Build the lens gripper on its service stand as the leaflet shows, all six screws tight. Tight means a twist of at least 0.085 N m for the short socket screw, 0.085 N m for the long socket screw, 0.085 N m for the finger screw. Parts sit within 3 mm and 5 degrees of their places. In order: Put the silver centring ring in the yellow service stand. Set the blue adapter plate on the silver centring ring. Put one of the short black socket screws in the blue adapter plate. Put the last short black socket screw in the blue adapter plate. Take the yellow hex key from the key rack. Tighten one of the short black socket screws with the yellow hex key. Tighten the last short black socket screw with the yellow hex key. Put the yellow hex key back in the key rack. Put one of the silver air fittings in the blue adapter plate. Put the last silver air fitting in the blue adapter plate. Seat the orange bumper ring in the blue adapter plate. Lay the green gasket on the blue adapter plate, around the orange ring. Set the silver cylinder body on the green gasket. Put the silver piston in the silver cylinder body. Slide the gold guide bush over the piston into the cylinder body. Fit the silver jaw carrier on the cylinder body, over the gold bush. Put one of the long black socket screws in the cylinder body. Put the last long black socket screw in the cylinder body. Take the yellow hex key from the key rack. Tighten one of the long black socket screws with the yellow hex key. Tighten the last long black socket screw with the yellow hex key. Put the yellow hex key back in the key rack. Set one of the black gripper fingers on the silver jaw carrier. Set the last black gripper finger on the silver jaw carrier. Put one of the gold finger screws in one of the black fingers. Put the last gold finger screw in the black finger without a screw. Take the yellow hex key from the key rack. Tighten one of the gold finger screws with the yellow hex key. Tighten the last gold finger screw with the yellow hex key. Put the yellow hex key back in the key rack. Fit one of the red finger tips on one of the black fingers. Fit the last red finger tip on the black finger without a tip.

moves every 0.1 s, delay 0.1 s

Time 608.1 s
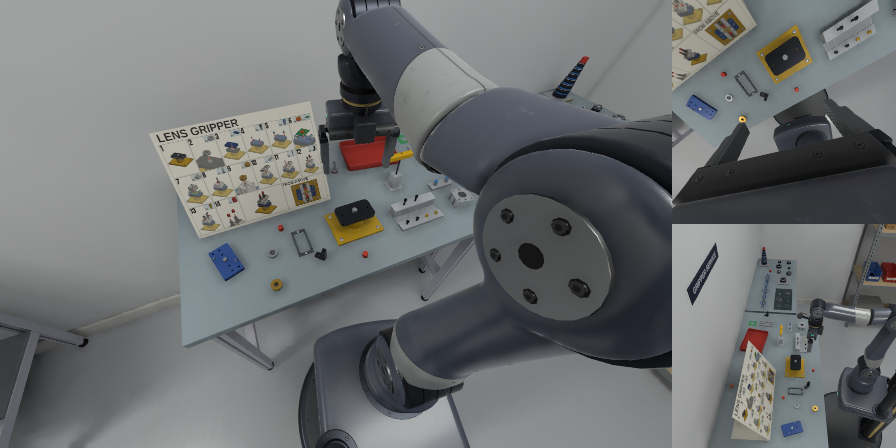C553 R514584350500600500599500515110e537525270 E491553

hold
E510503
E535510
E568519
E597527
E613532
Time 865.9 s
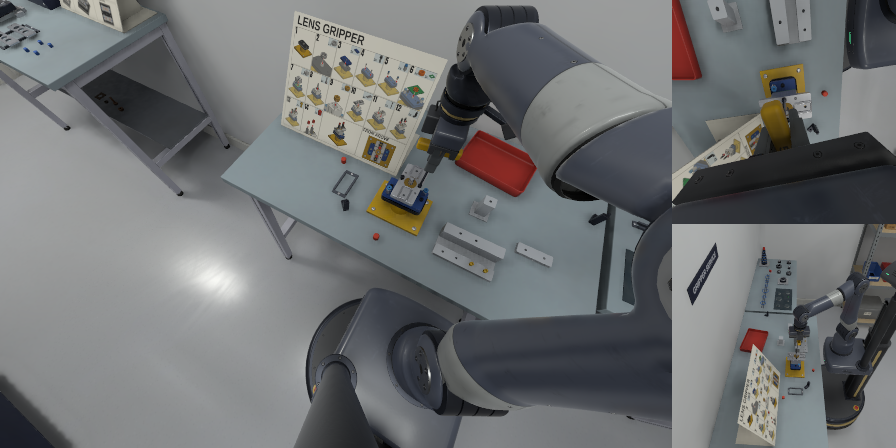C564 R553604336500600500452500412017e552523256 E530564

R500499499500534500500
R500499499500511500500
hold
hold
R500497499500492500500
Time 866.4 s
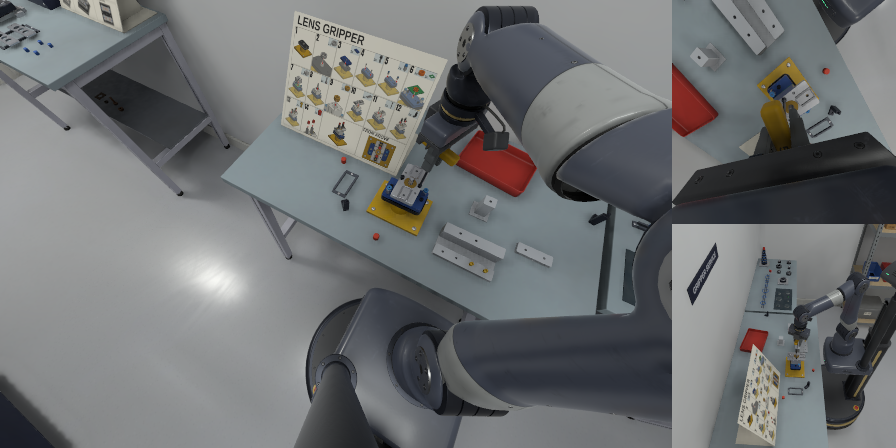C564 R553604336500600500421500439017e552523256 E530564

R501495499500482501500
R501495499500465501500
R501498500500450500500
R501500500500443500500
R500500500500442500500
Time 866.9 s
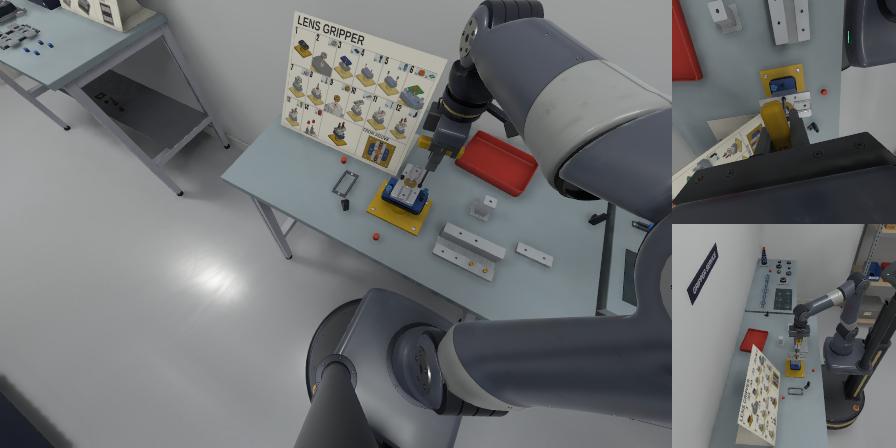C564 R553603336500600500471500404017e552523255 E530564

R500499499501442500500
R500499499500443500500
R501500499500442500500
R501500500500442501500
R501499500500441501500
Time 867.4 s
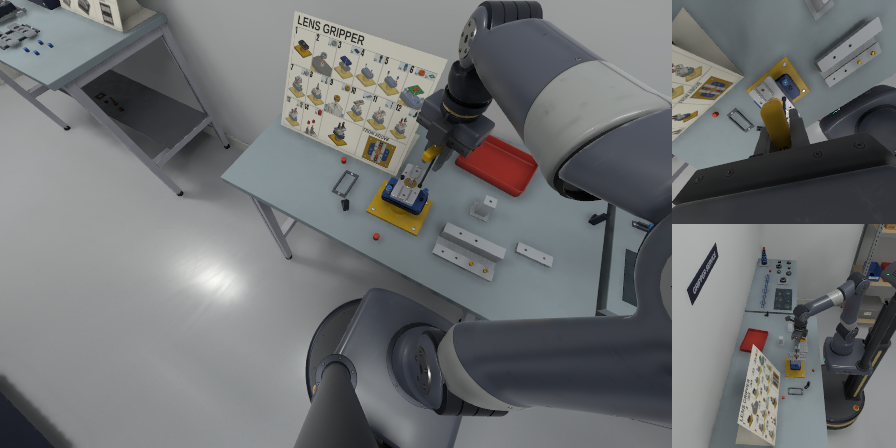C564 R553603336500600500572500430017e552523255 E530564

R500500500500442500500
R500500499500442500500
R500499499500441500500
R501499499501442500500
R501500499501442500500
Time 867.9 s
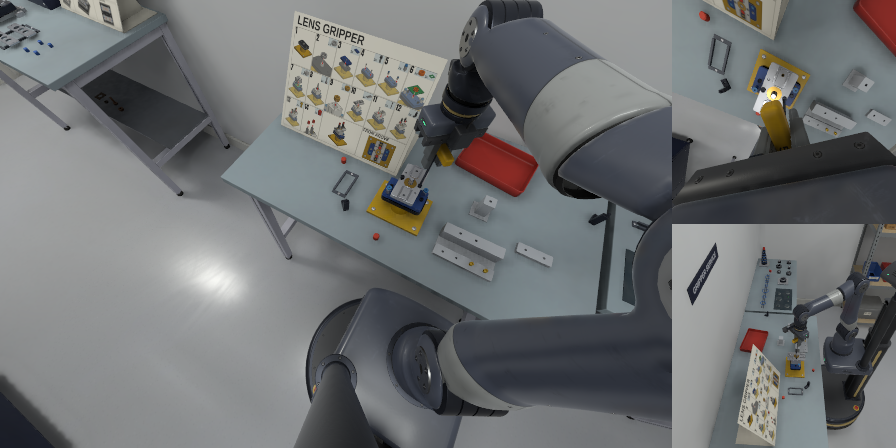C564 R553603337499600500594501533017e552523256 E530564

R500500499500442500500
R500499499500442500500
R500499499500442500500
R501499499500442500500
R501500500500442500500
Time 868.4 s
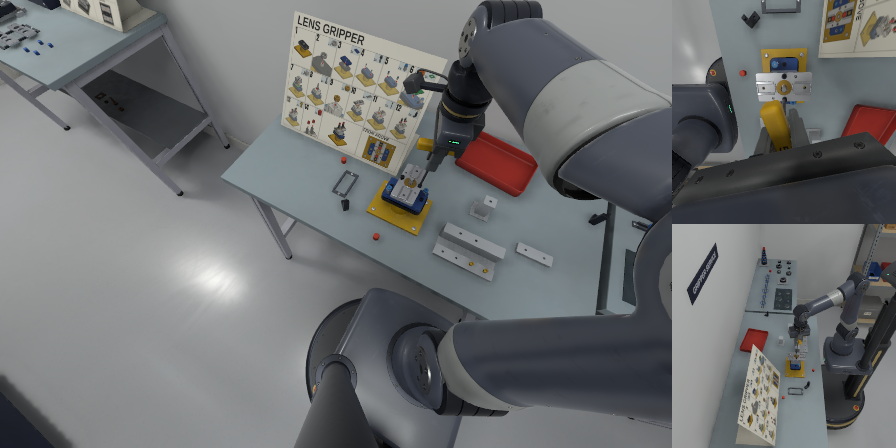C564 R553603336499600499514501599017e552523256 E530564

R501500499501442500500
R501500499501442501500
R500499499500441500500
R501499499500442500500
R501499499500446500500
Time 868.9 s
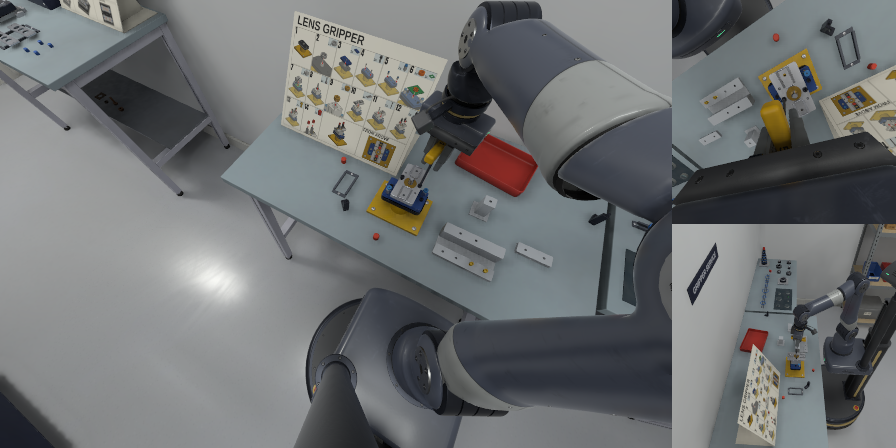C564 R553603336500600500418500557017e552523256 E530564

R501500499500466500500
R500500500500488500500
hold
hold
R500501499500503500500
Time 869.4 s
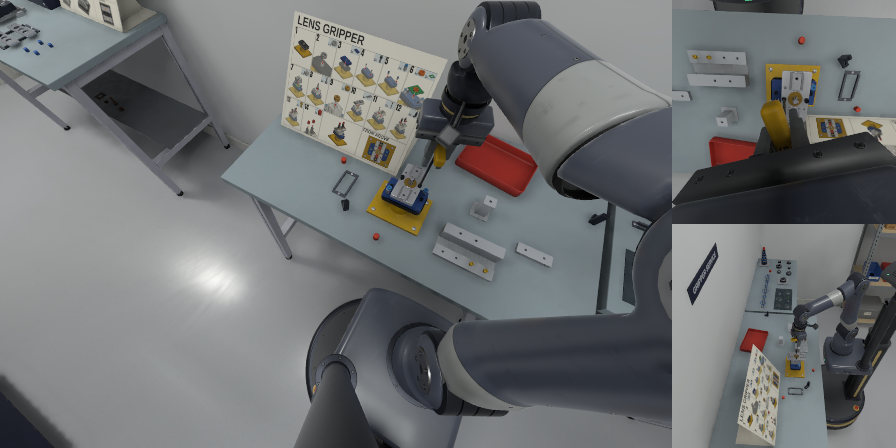C564 R553603336500600499402500519017e552523256 E530564

R500503499500507500500
R501503499500514500500
R501501499500523501500
R501500499500537501500
R500499498500549500500
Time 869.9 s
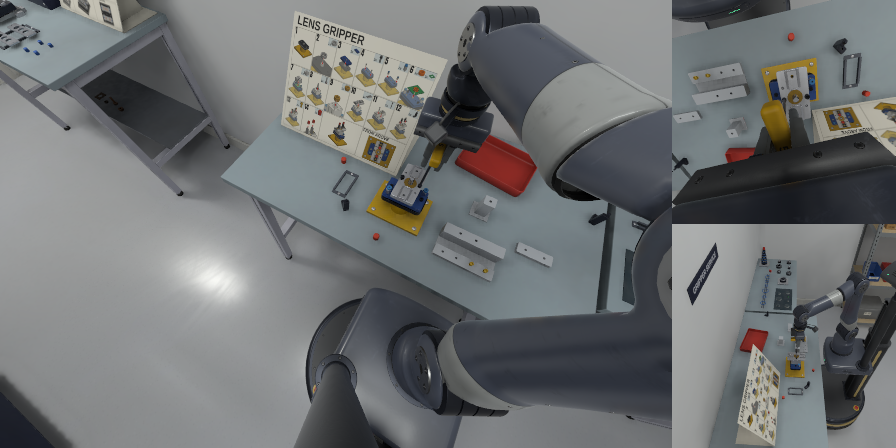C564 R553604336499600500412499547017e552523256 E530564

R501499499499554500500
R500499499499556500500
R500499499499556500500
R500499498500555500500
R500499499500555500500
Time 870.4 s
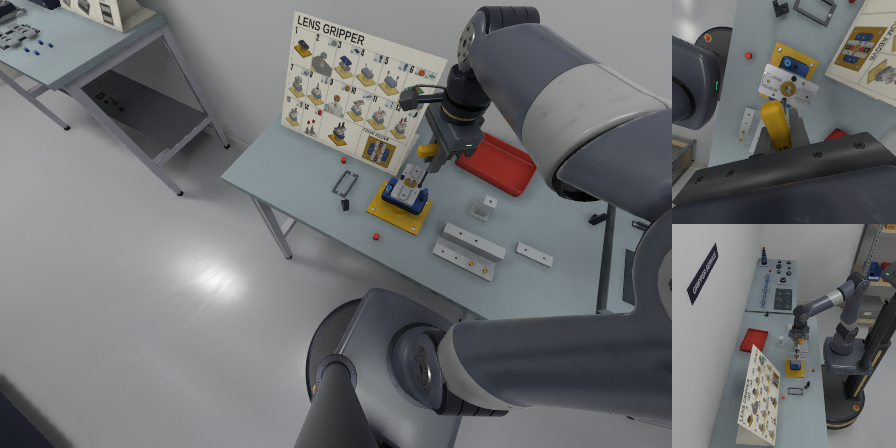C564 R553604336499600500494500600017e552523256 E530564

R500499499499555500500
R500499499499555500500
R501499499499556501500
R501499499500556501500
R500499500499556500500
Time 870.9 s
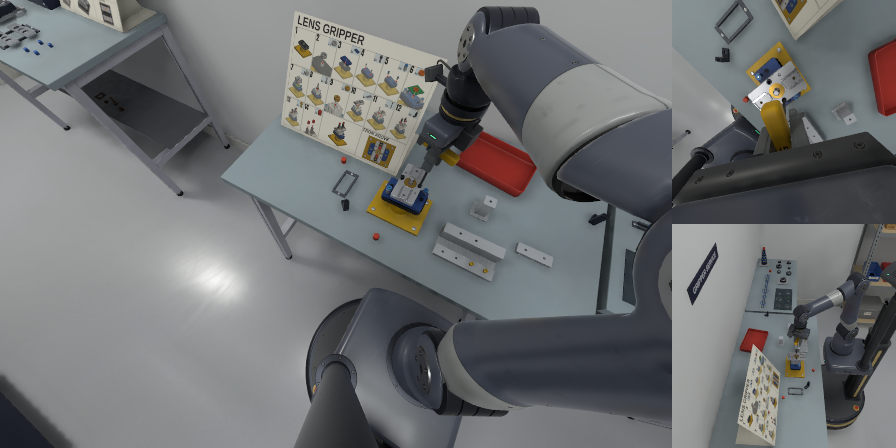C564 R553604336499600500584501555017e552523256 E530564

R501499499499555500500
R500499499500555500500
R501499499500555500500
R501499499500555500500
R501499499500556500500
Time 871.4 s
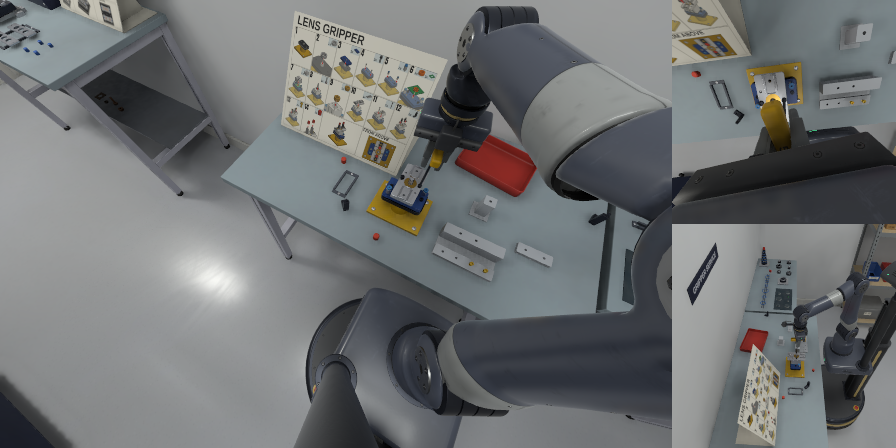C564 R553604337499600500590500455017e552523256 E530564

R501499499500554500500
R500499499500545500500
R500499499500536500500
R500499499500532500500
R500499499500532500500
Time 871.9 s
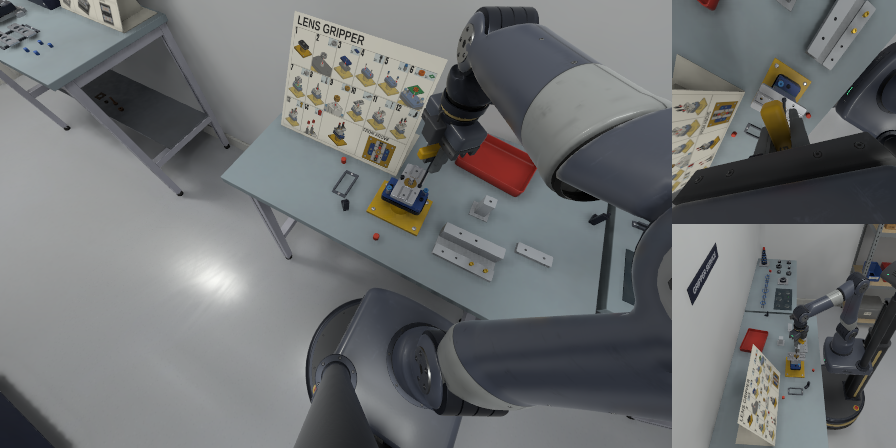C564 R553604337500600500525500403017e552523256 E530564

R500499499500531500500
R501499499500530501500
R501499499500523501500
R500499499500515500500
R501499499500511500500
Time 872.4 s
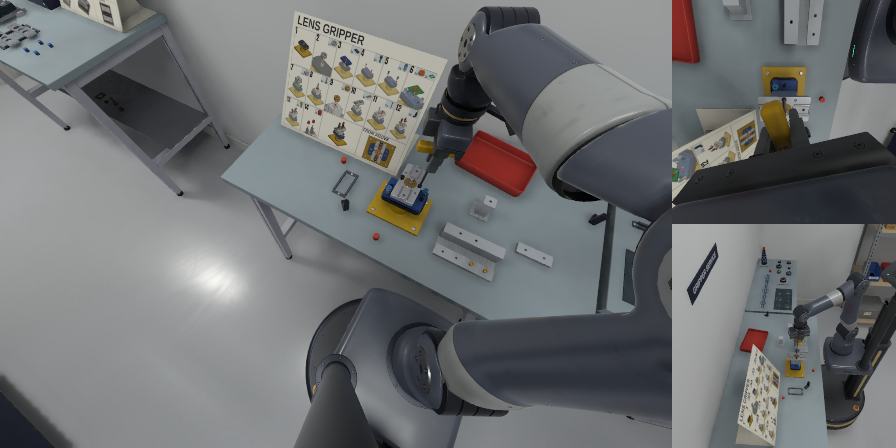C564 R553604336499600500475500403017e552523256 E530564

R500499499500511500500
R500499499500511500500
R500499499500511500500
R501499499500511501500
R500499499500496500500
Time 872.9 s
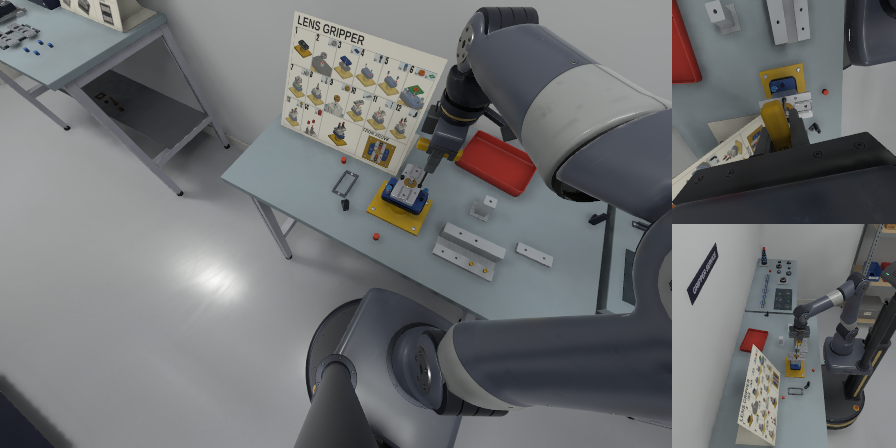C564 R553604336500600500457500410017e552523256 E530564

hold
hold
hold
hold
R501493499
R500487499500498500500
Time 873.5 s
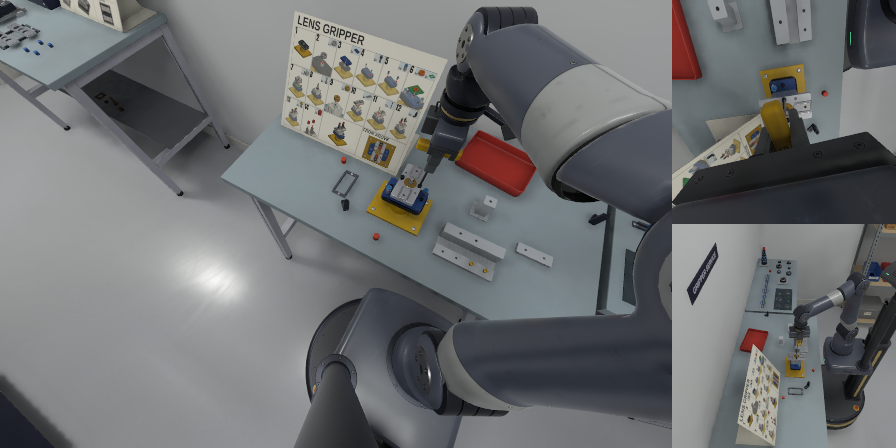C564 R553604336500600500462500408017e552523256 E530564

R500488500500488500500
R499493500500477500500
R499495501500464500500
R499495501500454500500
R498496501500451500500
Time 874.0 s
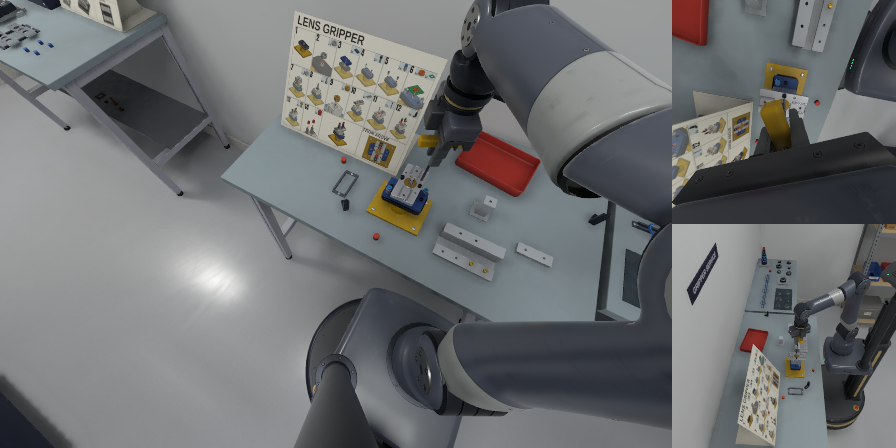C564 R553599337500600500504500400017e552522255 E530564

R498496501500450500500
R498496501500449500500
R498496500500449500500
R498497500500450500500
R497497501500450500500
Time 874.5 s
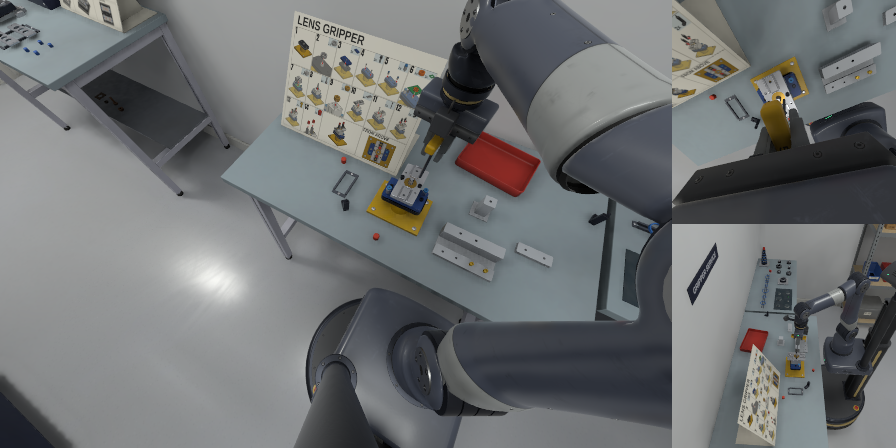C564 R551597337500600501584500445017e552522255 E530564

R497497502500450500500
R498496502500450500500
R498496501500449500500
R498497501500449500500
R498497501500450500500
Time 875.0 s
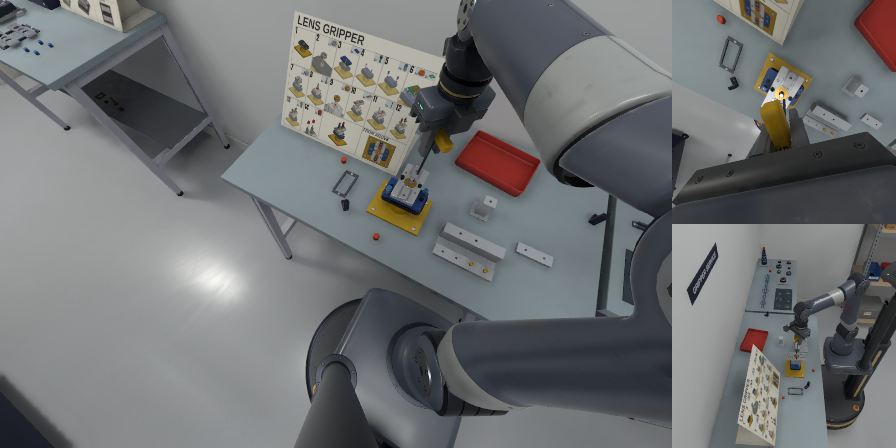C564 R550596339499600500593500537017e552523256 E530564

R497497502500450500500
R497497501501450500500
R497497501501449500500
R497496501500449500500
R498497501500450500500
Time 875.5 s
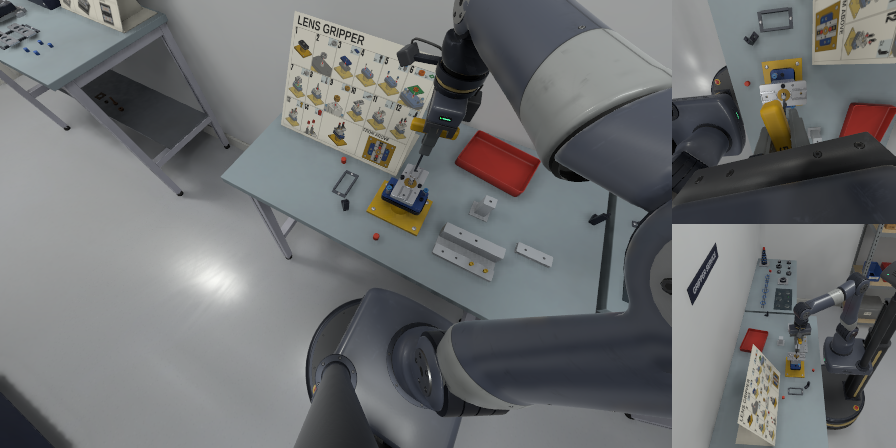C564 R548594340499600500523500597017e552523256 E530564

R498497501500450500500
R497497501501450500500
R497497501501449500500
R497498502500449500500
R497498502500450500500
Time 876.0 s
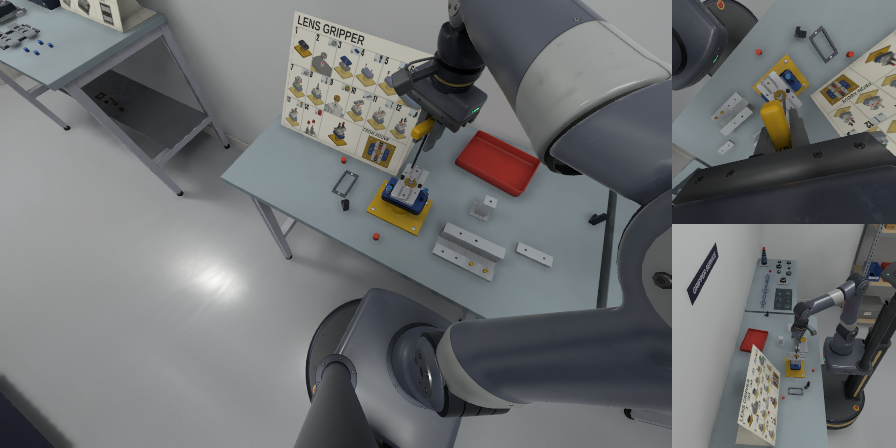C564 R546593341499600500434499575017e551523257 E530564

R497498502500452500500
R496499501500462500500
R495502502500476500500
R497506500501488500500
R500509499
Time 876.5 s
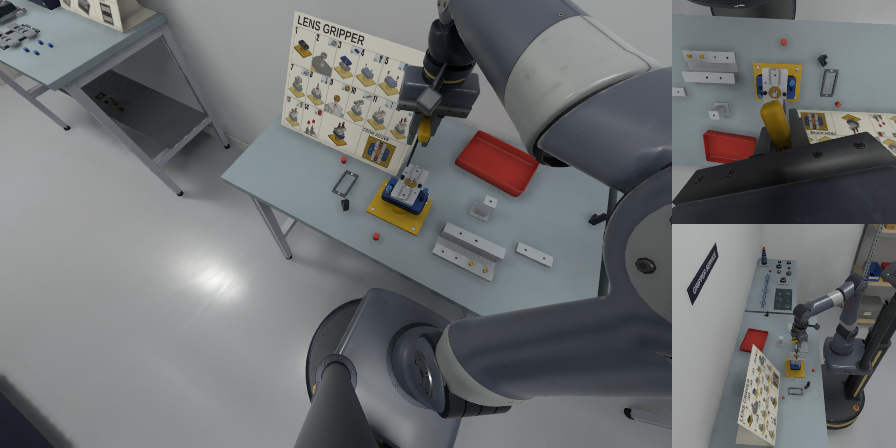C564 R544593342500600499401500517017e551523259 E530564

R502507499500499501500
R501504500
R501502500
hold
R501499499
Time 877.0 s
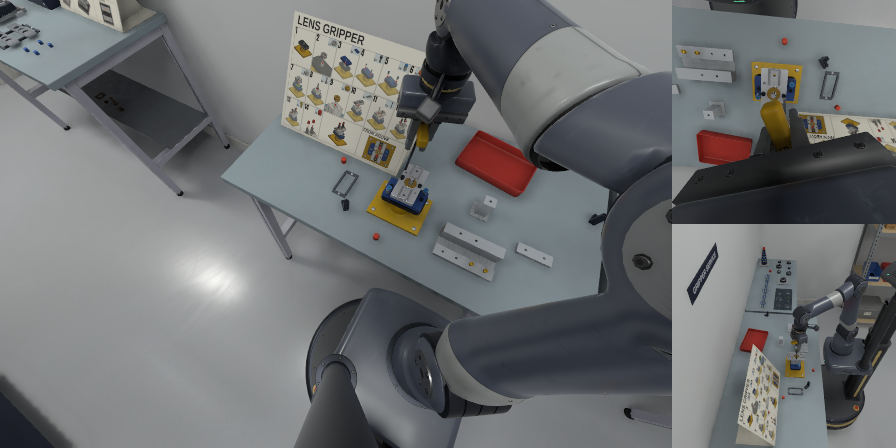C564 R544597342499600499401499515017e551523260 E530564

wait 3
R501507499500498500500
R500515499500496499500
R500514499500497499500
R500509499
R501506498501502501500
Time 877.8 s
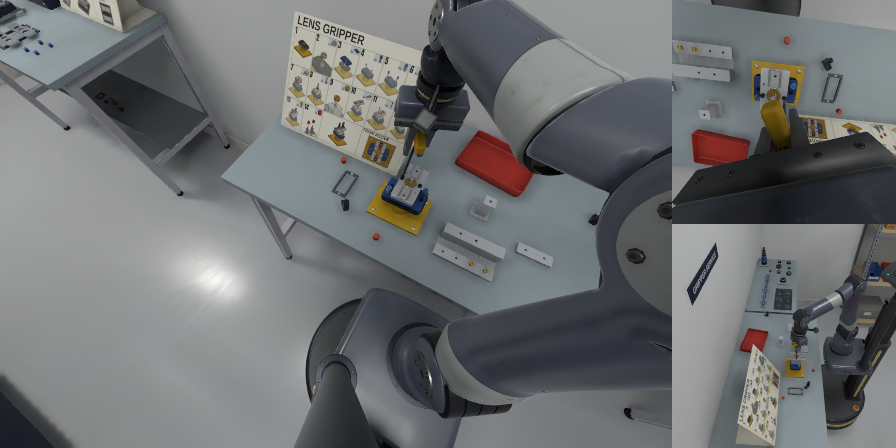C564 R544601342500600499401500512017e551523261 E530564

R501504498501507501500
R501501499500515500500
R500501499499524500500
R500501499499538500500
R500500499500550500500
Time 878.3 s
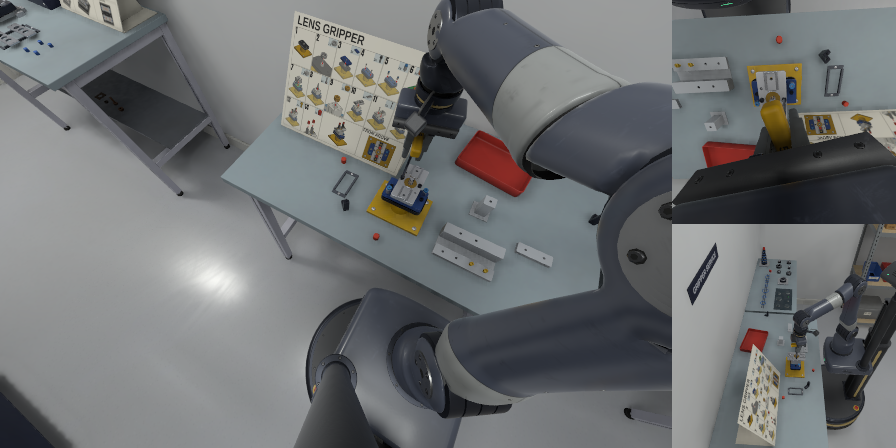C564 R544603342499600500405499533017e551523261 E530564

R500499500499555500500
R500499500499558500500
R500499499500557500500
R501499499500557500500
R501499499500557501500
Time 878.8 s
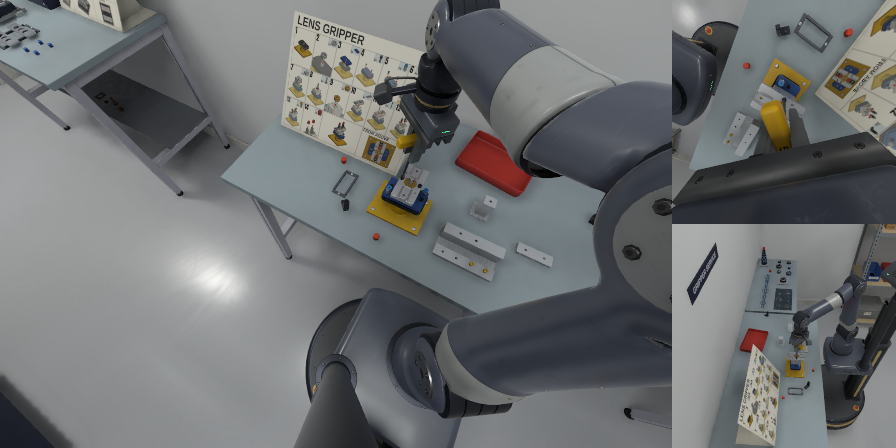C564 R543603342500600500479500598017e551523261 E530564

R501499499500557501500
R500499499500556500500
R501499500499557500500
R501499500499558500500
R501499499500557500500
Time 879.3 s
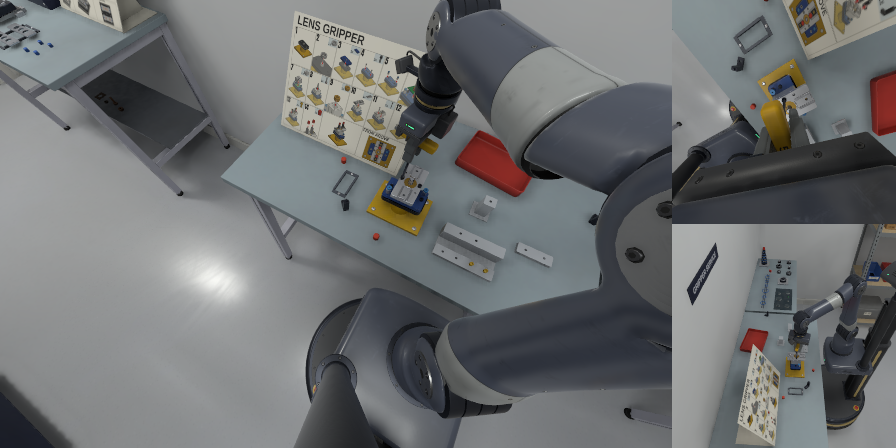C564 R544603342499600500576500565017e551523261 E530564

R501499499500557500500
R501499499500556500500
R501499499500557500500
R501499499500557500500
R501499499500557500500
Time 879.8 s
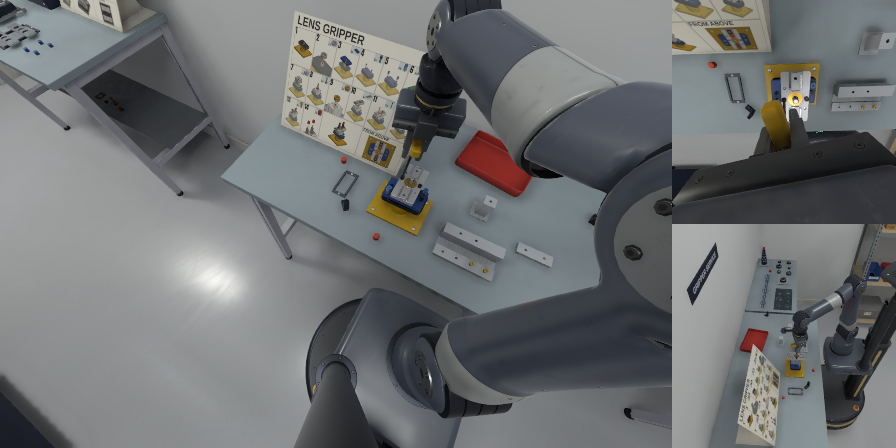C564 R544603342499600500593501464017e551523261 E530564

R501499499500557500500
R501499499500557500500
R501499498500556500500
R501499498500557500500
R501499499499557500500
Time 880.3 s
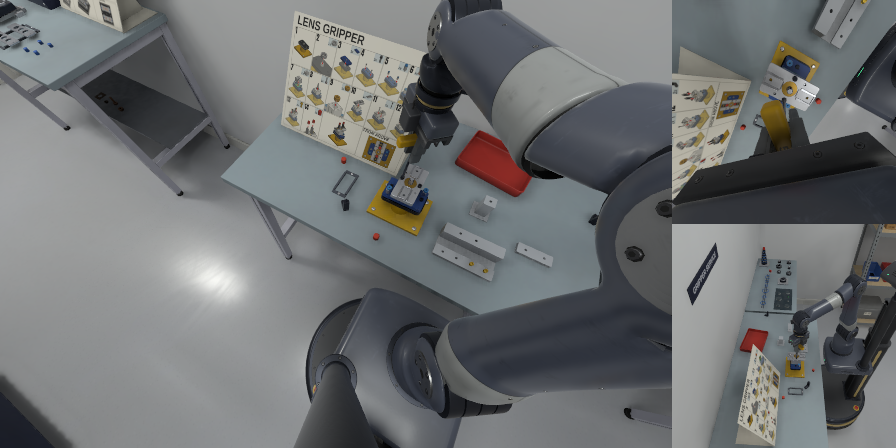C564 R544603342499600500512500401017e551523261 E530564

R500499499499557500500
R501499499499553500500
R501499499500533500500
R501499499500512500500
hold
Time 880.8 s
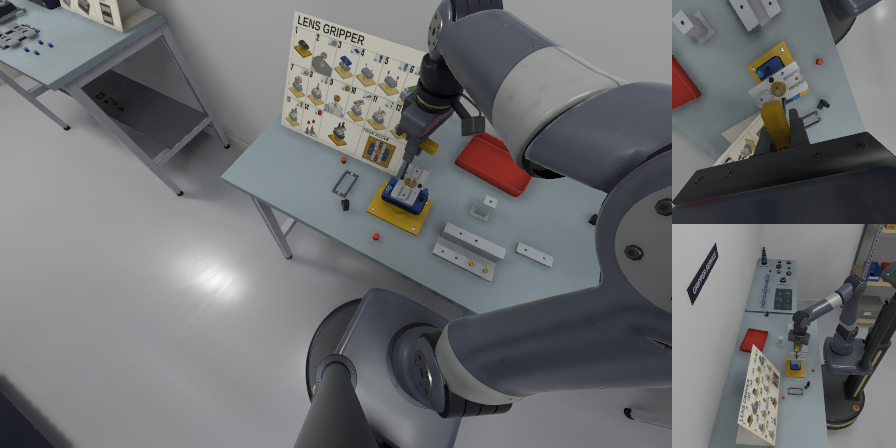C564 R544603342499600500428499431017e551523261 E530564

hold
R500497499500492499500
R500495499500481499500
R501495499500465500500
R501498499500450501500
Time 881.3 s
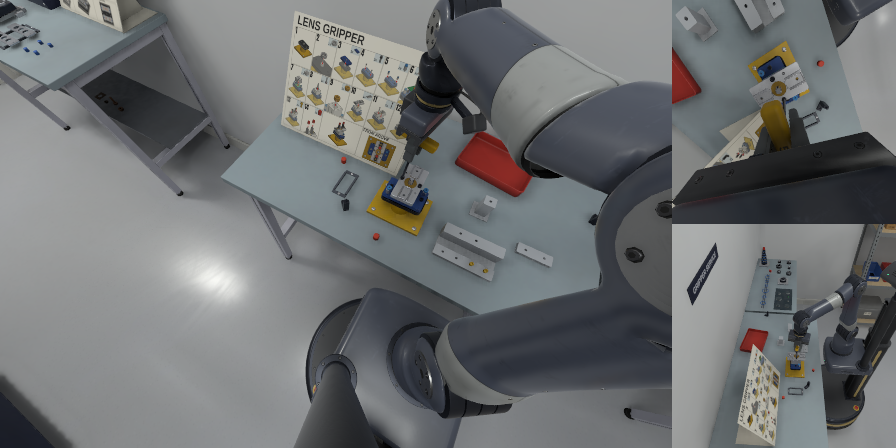C564 R544602342500600500436500423017e551523261 E530564

R500499499500443500500
R500500500500443500500
R501500499500443500500
R501500499500442500500
R500499499500442500500
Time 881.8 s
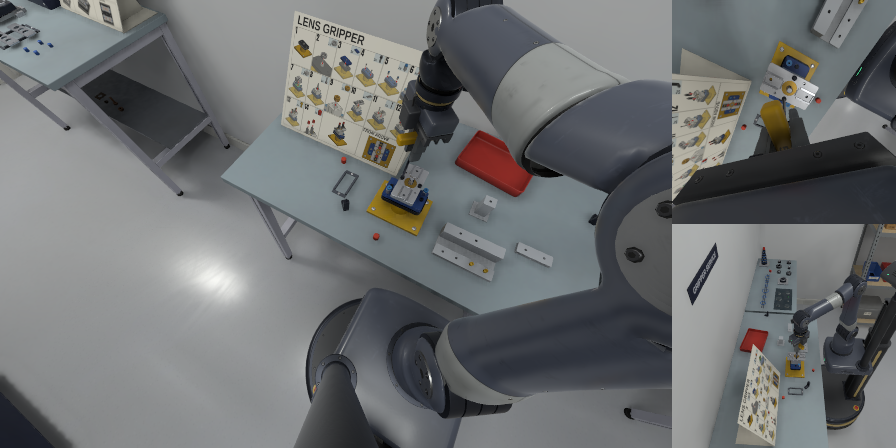C564 R544602342500600500532500405017e551523261 E530564

R500499500500442500500
R501500500500442501500
R502500499500442501500
R501499499500442500500
R500499499500441500500
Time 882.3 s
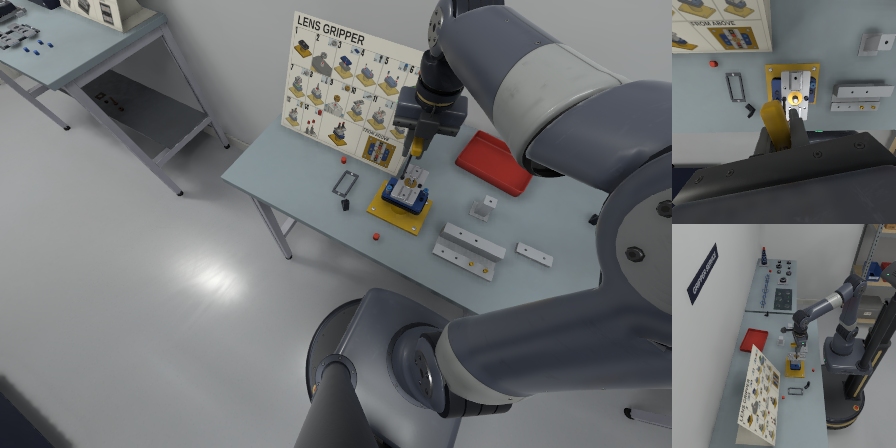C564 R544602342499600500599501486017e551523261 E530564

R500500500500442500500
R501500499501442500500
R501499498501442500500
R500499499500442500500
R500500500500441500500
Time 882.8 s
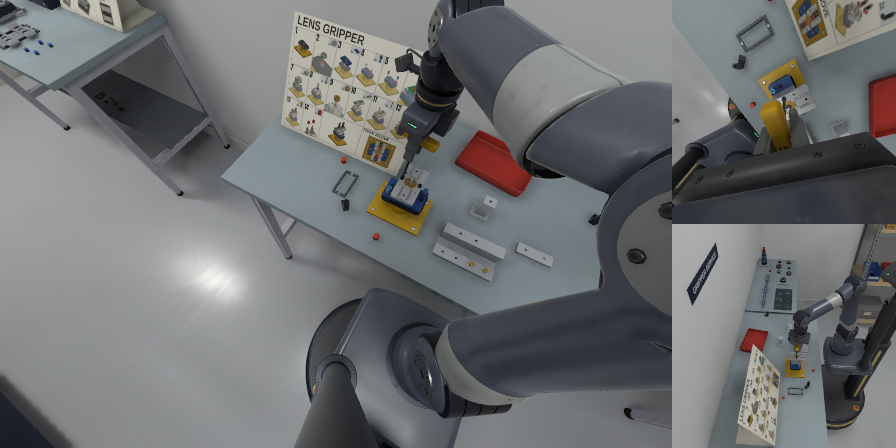C564 R544602342499600500557500582017e551523261 E530564

R500500499500442500500
R501499498501442500500
R501499498501442500500
R501499499500442500500
R501500500500442500500
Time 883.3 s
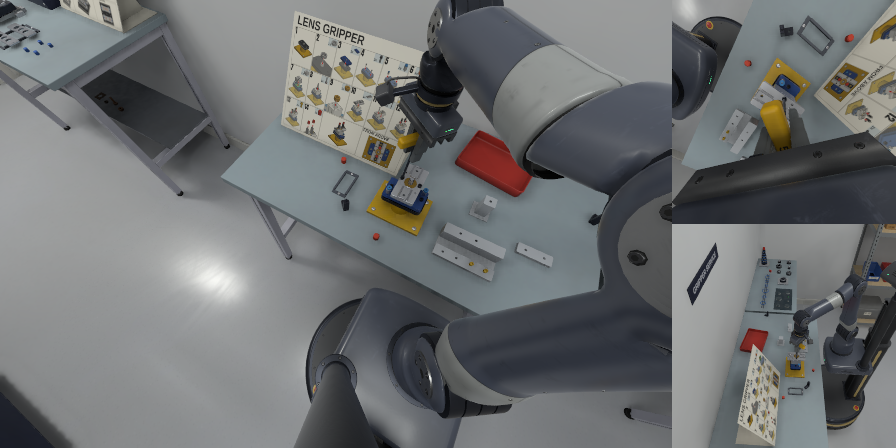C564 R544602342499600500452500588017e551523261 E530564

R500500500500441500500
R500500499500446500500
R501501499500469500500
R501503499500496500500
R501502499500513501500
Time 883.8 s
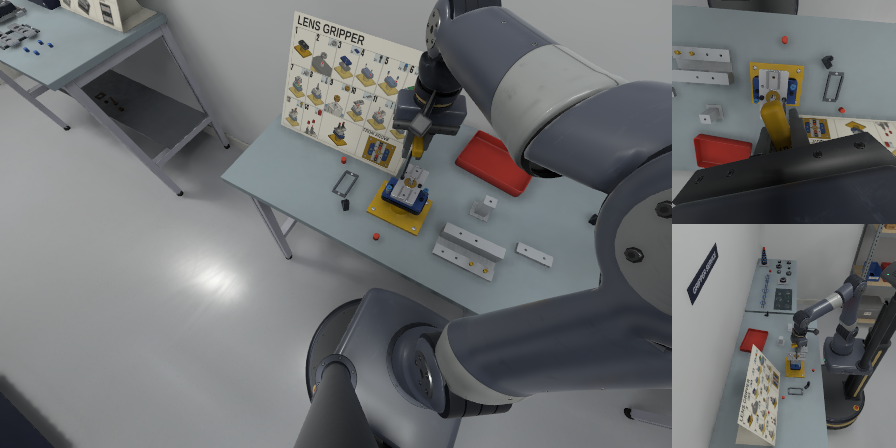C564 R544603342500600500401500515017e551523261 E530564

R500501499500524500500
R500499499500538500500
R500499499500550500500
R501499499500556501500
R500499500499557500500
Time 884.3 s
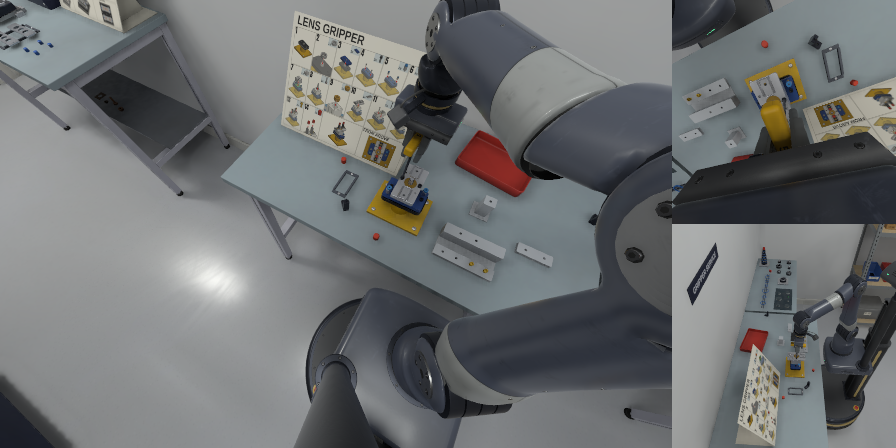C564 R543603342500600500424500565017e551523261 E530564

R500499500499557500500
R500499499500557500500
R500499498501557500500
R501499499500558500500
R501499500499557501500
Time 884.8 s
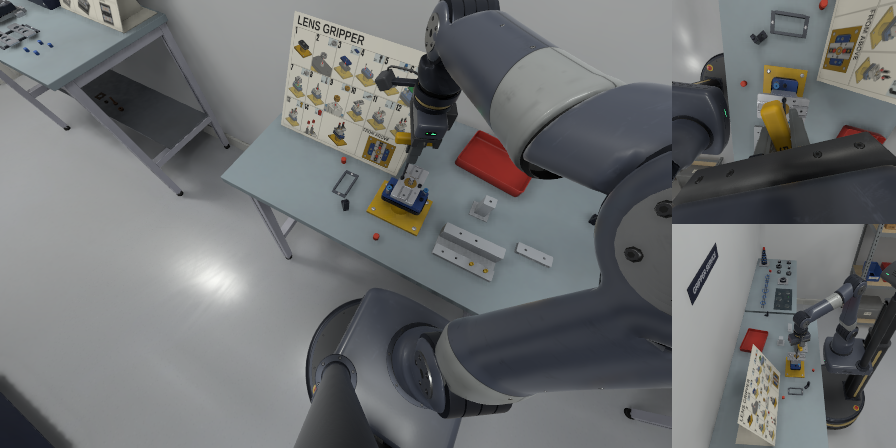C564 R543603342500600500521500598017e551523261 E530564

R501499499500557501500
R501499499500556500500
R501499499500557500500
R501499500499557500500
R501499499500557500500
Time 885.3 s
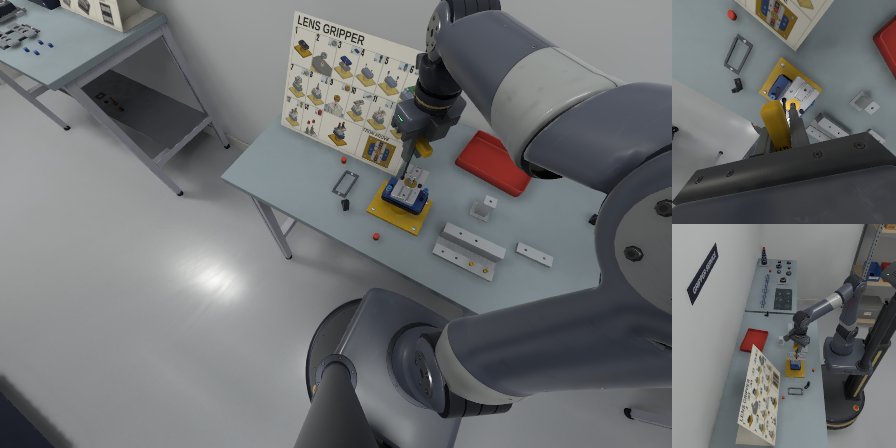C564 R544603342499600500596501527017e551523261 E530564

R501499499500557500500
R501499499500557500500
R501499499500557500500
R501499499500557500500
R501499499500557500500
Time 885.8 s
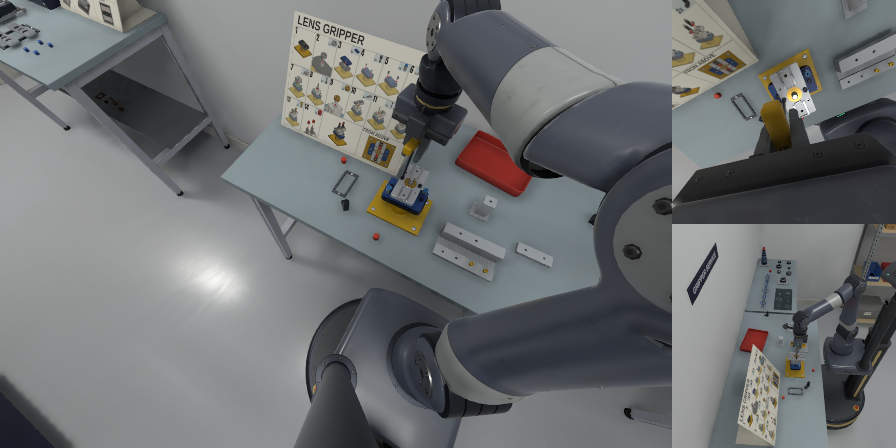C564 R544603342499600500570500428017e551524261 E530564

R501499498500557500500
R501499498500557500500
R501499498500557500500
R501499499499556500500
R500499499499553500500
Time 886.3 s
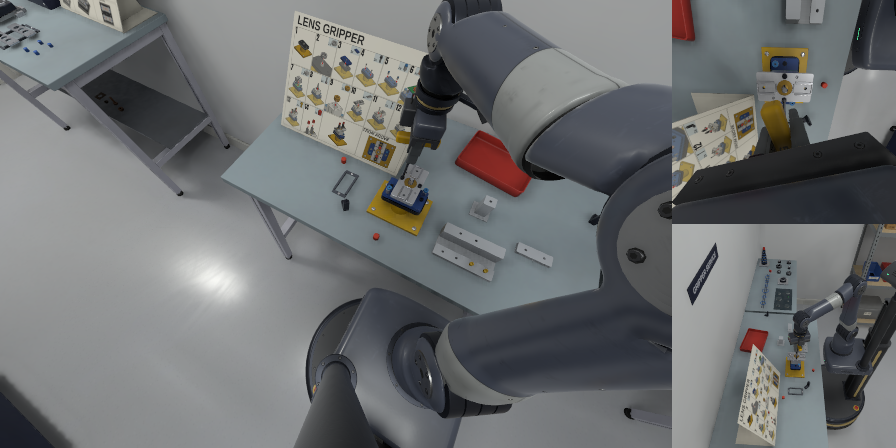C564 R544604342499600500469500405017e551523261 E530564

R501499499499533500500
R501499499500512500500
hold
hold
R500497499500492499500
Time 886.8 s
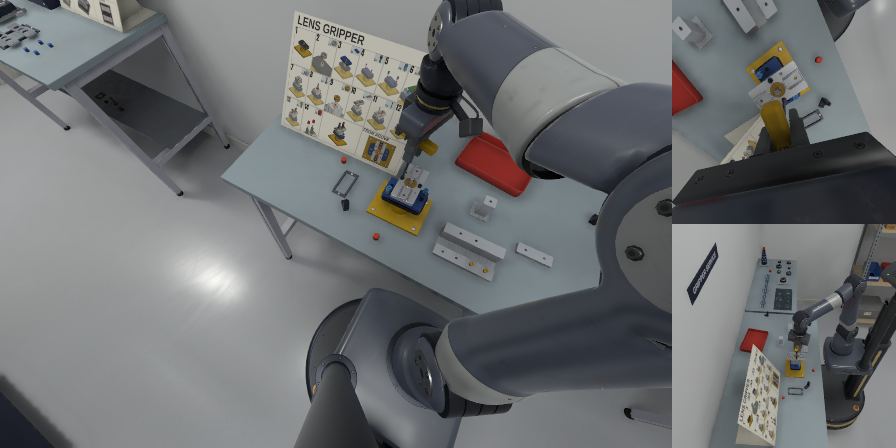C564 R544604342499600500426499432017e551523261 E530564

R500495499500481499500
R501495499500465500500
R501498499500450500500
R500499499500444500500
R500499499500442500500
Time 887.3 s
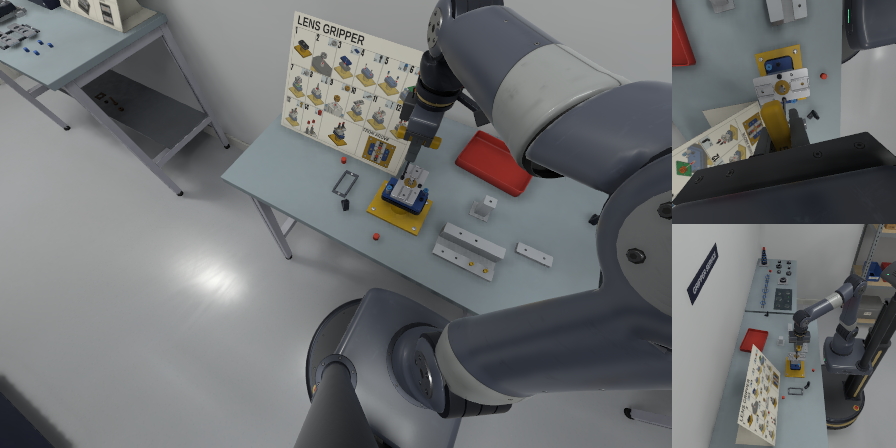C564 R544602342500600500468500405017e551523261 E530564

R500500499500442500500
R501500499500442500500
R501500499500442500500
R501499500500442500500
R500499500500441500500
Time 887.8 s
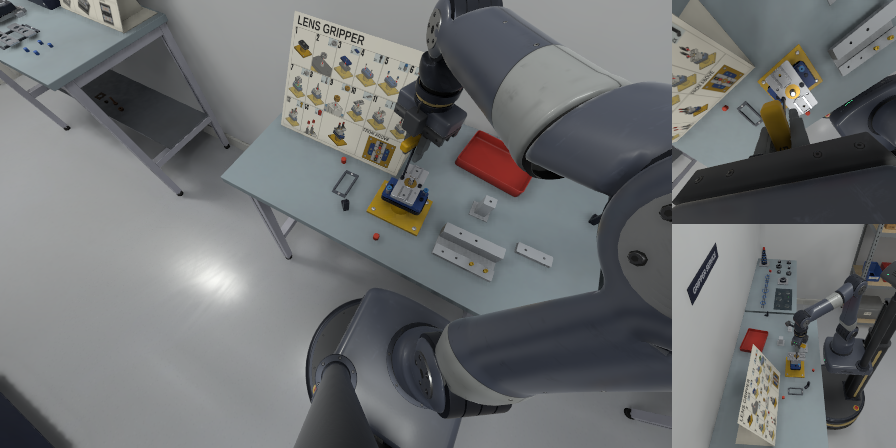C564 R544602342500600500569500428017e551523261 E530564

R500499500499441500500
R501500499500442500500
R501500499500442500500
R500499499500442500500
R500499499500442500500
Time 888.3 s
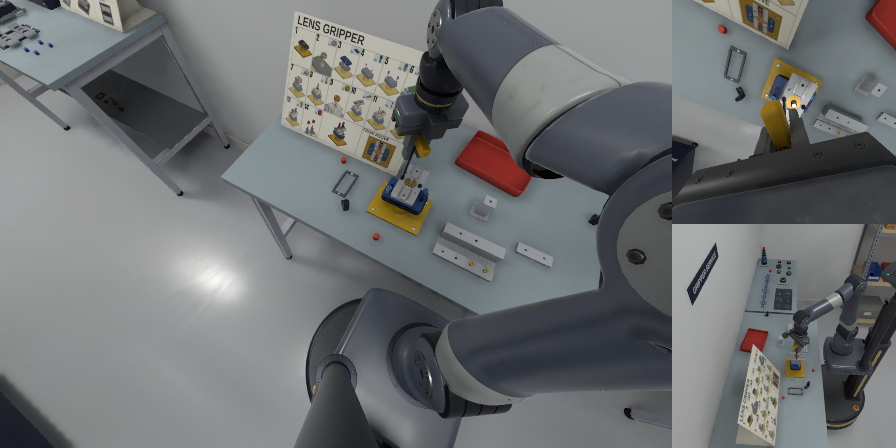C564 R544602342500600500596500530017e551523261 E530564

R501500499500441500500
R501500499500441500500
R500499499500442500500
R500499499500442500500
R501499499500442500500
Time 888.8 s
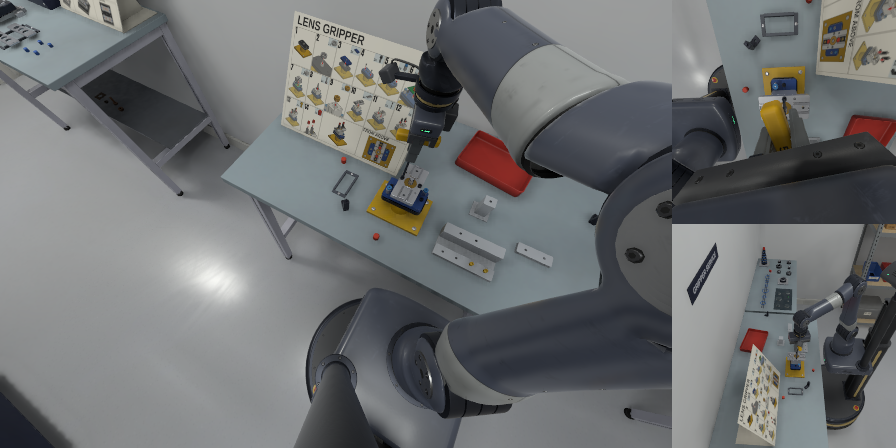C564 R543602342500600500516500599017e551523261 E530564

R501500499500442500500
R501500499500442500500
R501500500500442501500
R501499500500442501500
R501499498501446500500
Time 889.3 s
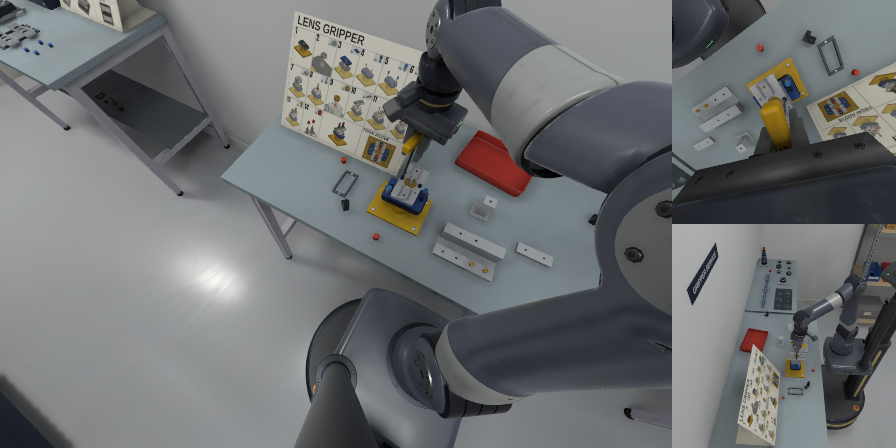C564 R544603342500600499420500559017e551523261 E530564

R501501498501469500500
R500503499500495500500
R500503500500513500500
R500501499500524500500
R500499499500538500500
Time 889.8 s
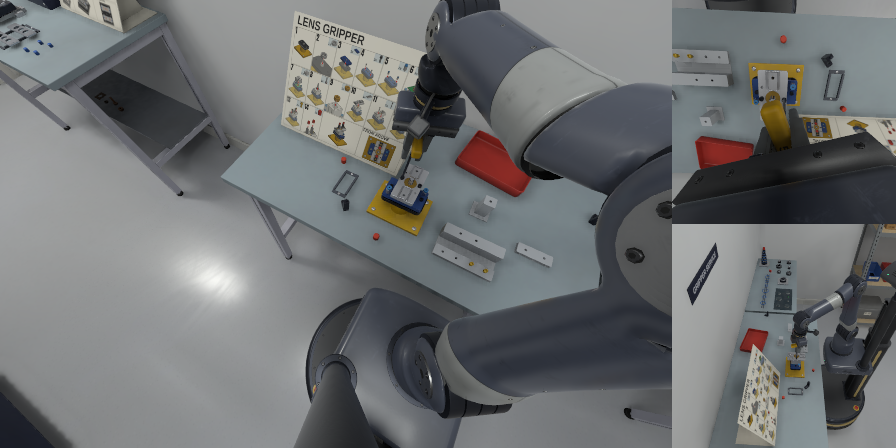C564 R543604342500600500403500523017e551523261 E530564

R500499500499550500500
R501499499500555501500
R501499499500557501500
R501499499500557500500
R501499499499557500500
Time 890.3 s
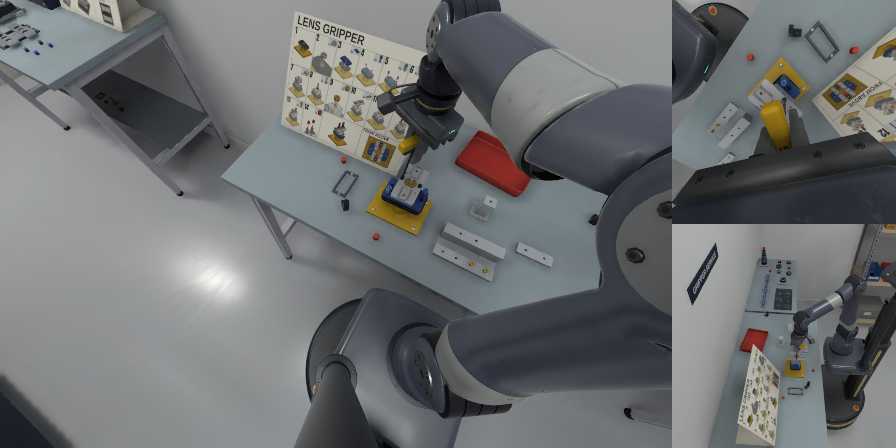C564 R544604342499600500458499591017e551523261 E530564

R501499499500557500500
R501499499500556500500
R501499500499557500500
R501499499499558500500
R501499499500557500500
